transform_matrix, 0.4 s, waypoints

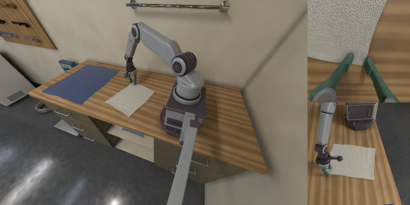R 440 -250 898, 0 0 -100, 96 -26 0, 29. Camera 26 385 1426, 23 -65 -73, -94 -33 0
matrix: 0.264 0.964 0.003 0.440 0.964 -0.264 0.003 -0.250 0.004 0.003 -1.000 0.898; gripper: 0.029

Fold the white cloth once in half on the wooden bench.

matrix: 0.264 0.964 0.005 0.440 0.965 -0.264 0.002 -0.250 0.003 0.004 -1.000 0.898; gripper: 0.030
